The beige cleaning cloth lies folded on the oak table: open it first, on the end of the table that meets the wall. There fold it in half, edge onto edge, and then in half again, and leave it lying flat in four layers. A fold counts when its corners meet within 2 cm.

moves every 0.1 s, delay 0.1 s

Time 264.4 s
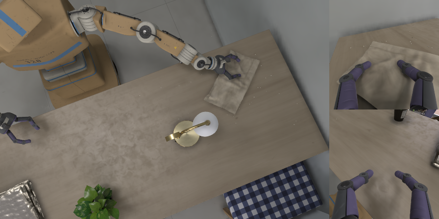C580 R352778267562570464449500414050t500467646i500533646e257740288 L592796351591542501501501400060t500539646i500462647e481760381

hold
hold
hold
Lt500501500
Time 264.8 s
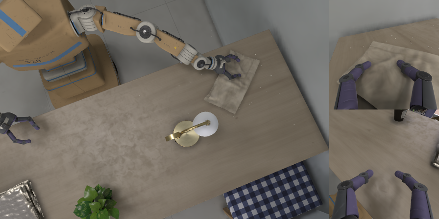C580 R352778267562570464449500414050t500467646i500533646e257740288 L592796351591542501501501400059t500538646i500462647e481760381

hold
hold
hold
Lt500500499
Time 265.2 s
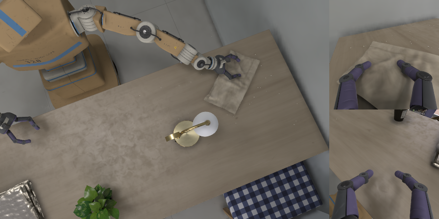C580 R352778267562570464449500414050t500467646i500533646e257740288 L592796351591542501501501400060t500538646i500462647e481760381

hold
L497494501t500492500i500508500
L497483501t500488500i500512499
L496474498t500492500i500508499
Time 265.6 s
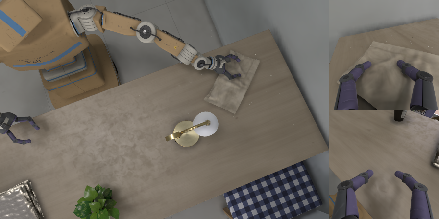C580 R352778267562570464449500414050t500467646i500533646e257740288 L592795351591542501501501400052t500534646i500466647e481759381

L491473489500504500500i500507499
L485478479500508501500t500497500i500504500
L480482471500511501500i500504500
L477484464500513502500t500499500i500500501
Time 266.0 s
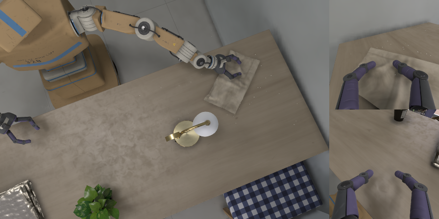C580 R352778267562570464449500414050t500467646i500533646e257740288 L588786345590543495494501400036t500527646i500474646e480752383

L476487462499513502500t500498500i500503500
L476489462499513502500t500499500i500501500
L477494463500513502500
L478498465501512502500i500499500
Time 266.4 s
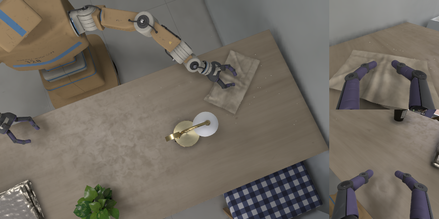C580 R352778267562570464449500414050t500467646i500533646e257740288 L579782328587545478475500403032t500525646i500476646e480749384

L479502468501511502500
L479504469500510503500
L479505469500510503500
L481505472501509502500
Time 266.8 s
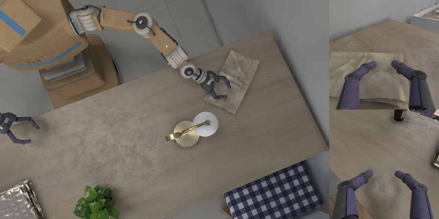C580 R352778267562570464449500414050t500467646i500533646e257740288 L571784314581548466461500408033t500525646i500475647e479748381

L488503484
hold
hold
hold
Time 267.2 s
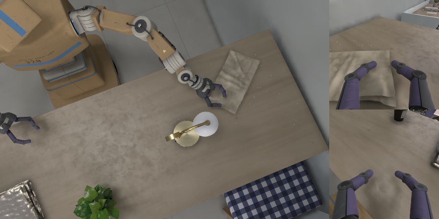C580 R352778267562570464449500414050t500467646i500533646e257740288 L567786308578550462455501411033t500525646i500475647e478749379

hold
hold
L498497501
hold
L497497501
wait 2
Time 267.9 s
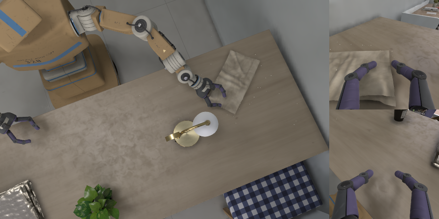C580 R352778267562570464449500414050t500467646i500533646e257740288 L567785308578550462455501411033t500525646i500475647e478748379

L502508500500498500500
L505518498500497501500
L505521497500496501500
L503517498500497500500
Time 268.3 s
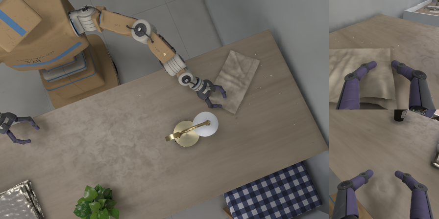C580 R352778267562570464449500414050t500467646i500533646e257740288 L569792307578551464459500409033t500525646i500475647e477752375

L500513500
L499509502
L498504502
L498501501
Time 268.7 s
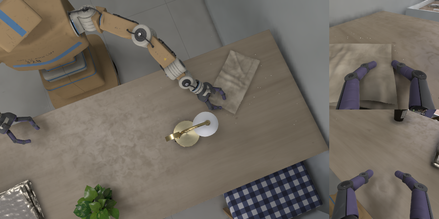C580 R352778267562570464449500414050t500467646i500533646e257740288 L569796307579550466460500408033t500525646i500475647e477755373

hold
hold
hold
hold
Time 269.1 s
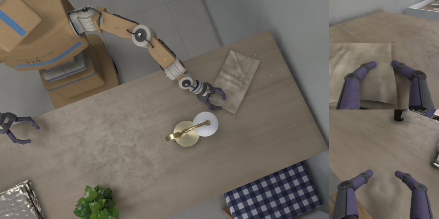C580 R352778267562570464449500414050t500467646i500533646e257740288 L569796307579550466460500408034t500525646i500475647e477755373

hold
hold
hold
L498499501
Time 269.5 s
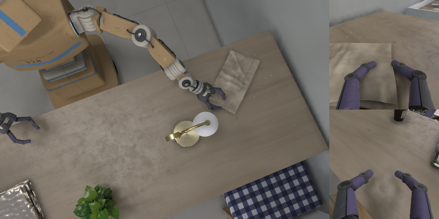C580 R352778267562570464449500414050t500467646i500533646e257740288 L569796307579550466460500408034t500525646i500475647e477755373

L498500502i500501500
hold
hold
hold
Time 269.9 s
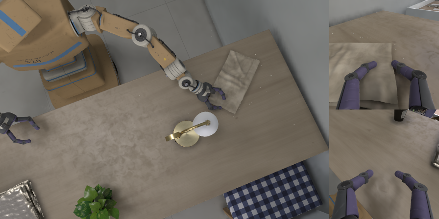C580 R352778267562570464449500414050t500467646i500533646e257740288 L569797307579550466460501408033t500525646i500475646e477755374

hold
hold
hold
hold
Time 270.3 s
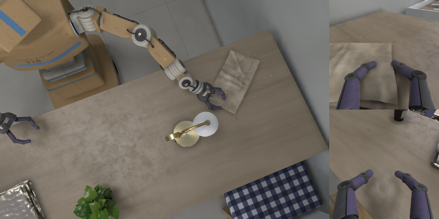C580 R352778267562570464449500414050t500467646i500533646e257740288 L569797307579550466460501408033t500525646i500475646e477755374

L498500501t500496500i500505500
hold
Lt500496500
Lt500496500i500505500
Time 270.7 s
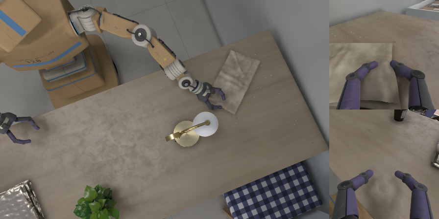C580 R352778267562570464449500414050t500467646i500533646e257740288 L569797307579550466460501408026t500521646i500479646e477755374

L498501501t500496500
Lt500496500i500505500
Lt500496500i500505500
Lt500496500
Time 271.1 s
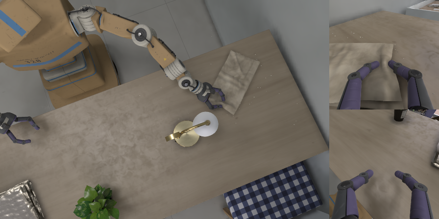C580 R352778267562570464449500414050t500467646i500533646e257740288 L569797307579550466460501408017t500516646i500483646e477755374

Lt500496500i500505500
Lt500496500
Lt500496500i500505500
L499500500t500495500i500505500
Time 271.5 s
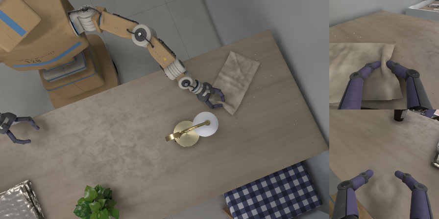C580 R352778267562570464449500414050t500467646i500533646e257740288 L569797307579550466460501408010t500512646i500485647e477755374

Lt500495500i500501500
L499501501t500494500
Lt500494500
Lt500494500
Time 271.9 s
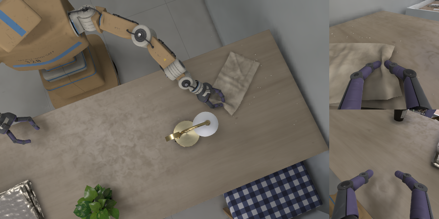C580 R352778267562570464449500414050t500467646i500533646e257740288 L569797307579550465460501408005t500507647i500485647e477755373

Lt500497499i500502499
Lt500493496i500511496
Lt500488494i500518493
Lt500485492i500523490
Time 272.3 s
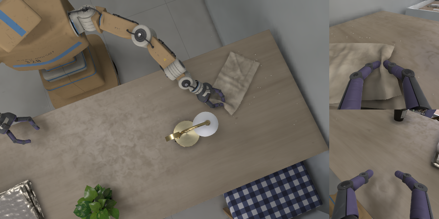C580 R352778267562570464449500414050t500467646i500533646e257740288 L569797307579550465460501408003t500505646i500485647e477755373

L498500502
hold
L499501502t500486493
hold
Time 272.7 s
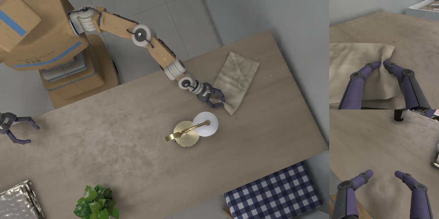C580 R352778267562570464449500414050t500467646i500533646e257740288 L569797307579550465460501408003t500505646i500486647e477755373

hold
hold
hold
hold
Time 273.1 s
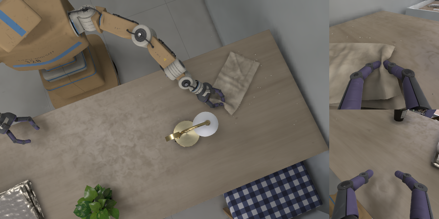C580 R352778267562570464449500414050t500467646i500533646e257740288 L569797307579550465460501408003t500505646i500486647e477755373

hold
hold
hold
hold
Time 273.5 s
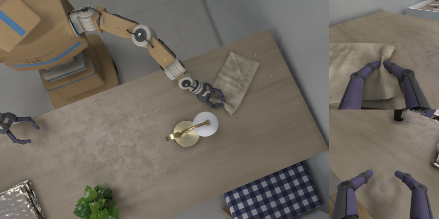C580 R352778267562570464449500414050t500467646i500533646e257740288 L569797307579550465460501408003t500505646i500486647e477755373

hold
hold
hold
hold
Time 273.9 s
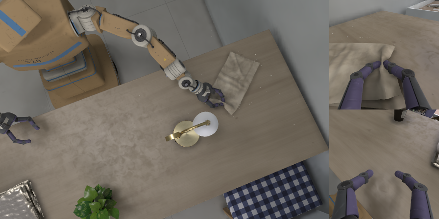C580 R352778267562570464449500414050t500467646i500533646e257740288 L569797307579550465460501408003t500505646i500486647e477755373

hold
hold
hold
hold
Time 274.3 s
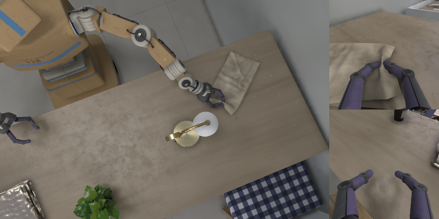C580 R352778267562570464449500414050t500467646i500533646e257740288 L569797307579550465460501408003t500505646i500486647e477755373

hold
hold
hold
hold
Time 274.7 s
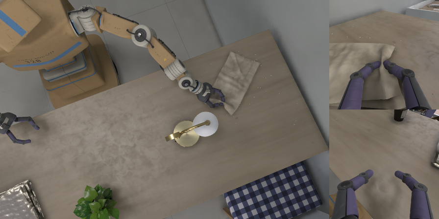C580 R352778267562570464449500414050t500467646i500533646e257740288 L569797307579550465460501408003t500505646i500486647e477755373

hold
hold
hold
hold
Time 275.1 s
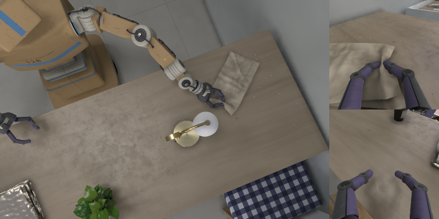C580 R352778267562570464449500414050t500467646i500533646e257740288 L569797307579550465460501408003t500505646i500486647e477755373

hold
hold
hold
hold
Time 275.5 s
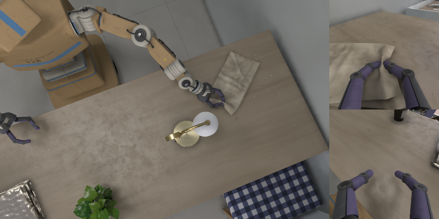C580 R352778267562570464449500414050t500467646i500533646e257740288 L569797307579550465460501408003t500505646i500486647e477755373

hold
hold
hold
hold
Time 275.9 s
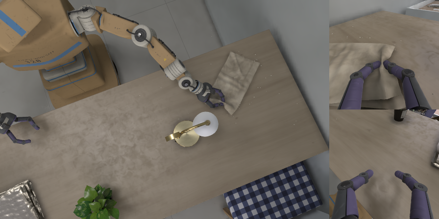C580 R352778267562570464449500414050t500467646i500533646e257740288 L569797307579550465460501408003t500505646i500486647e477755373

hold
hold
hold
hold
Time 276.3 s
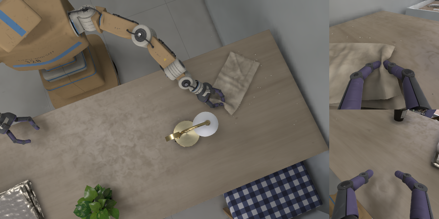C580 R352778267562570464449500414050t500467646i500533646e257740288 L569797307579550465460501408003t500505646i500486647e477755373

hold
hold
hold
hold
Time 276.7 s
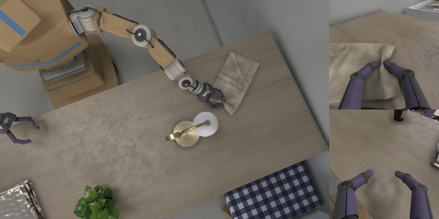C580 R352778267562570464449500414050t500467646i500533646e257740288 L569797307579550465460501408003t500505646i500486647e477755373

hold
hold
hold
hold
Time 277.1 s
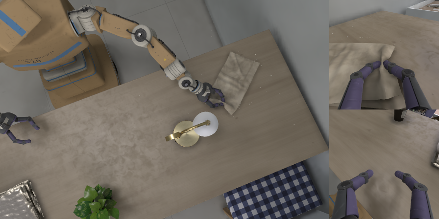C580 R352778267562570464449500414050t500467646i500533646e257740288 L569797307579550465460501408003t500505646i500486647e477755373

hold
hold
hold
hold
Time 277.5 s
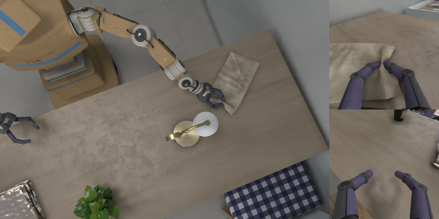C580 R352778267562570464449500414050t500467646i500533646e257740288 L569797307579550465460501408003t500505646i500486647e477755373

hold
hold
hold
hold
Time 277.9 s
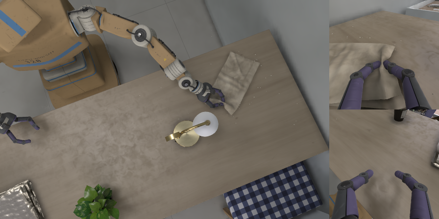C580 R352778267562570464449500414050t500467646i500533646e257740288 L569797307579550465460501408003t500505646i500486647e477755373

hold
hold
hold
hold
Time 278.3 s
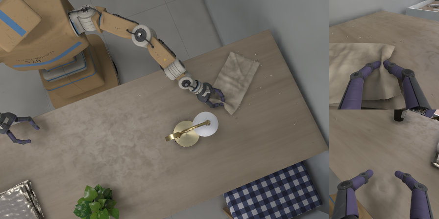C580 R352778267562570464449500414050t500467646i500533646e257740288 L569797307579550465460501408003t500505646i500486647e477755373

hold
hold
hold
hold
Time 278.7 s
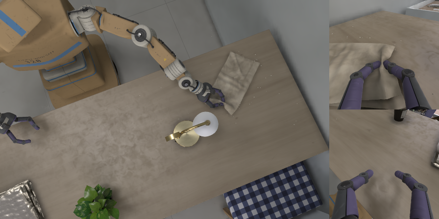C580 R352778267562570464449500414050t500467646i500533646e257740288 L569797307579550465460501408003t500505646i500486647e477755373

L501489505497499502500
L503479510494498503500
L504472514493497503500
L504473515493497503500
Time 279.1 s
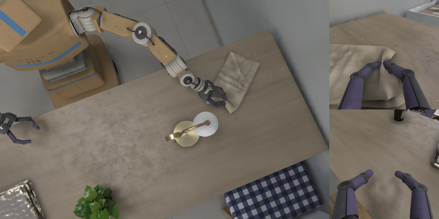C580 R352778267562570464449500414050t500467646i500533646e257740288 L571791310579550464462494408003t500505646i500486647e478752376

L506474517492497504500
L507478518492497504500
L504486512
L500494505
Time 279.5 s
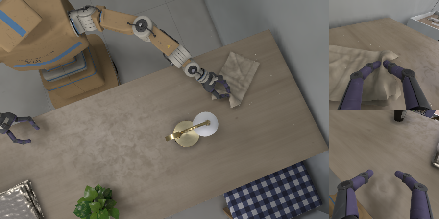C580 R352778267562570464449500414050t500467646i500533646e257740288 L574783316577551462466483408003t500505646i500486647e479749380

L498498501
L498498501
hold
hold
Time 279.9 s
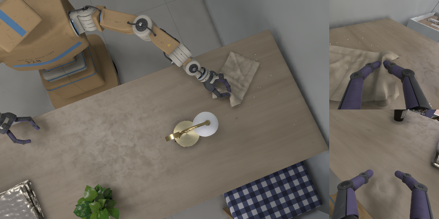C580 R352778267562570464449500414050t500467646i500533646e257740288 L574782316578551462466483407003t500505646i500486647e479749380

L498498501
hold
hold
hold
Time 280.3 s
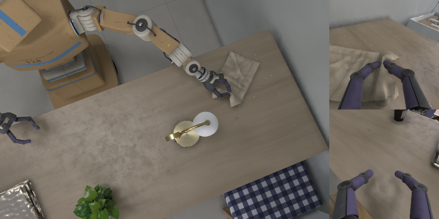C580 R352778267562570464449500414050t500467646i500533646e257740288 L574782316578551462466483407003t500505646i500486647e479749380

hold
hold
hold
hold
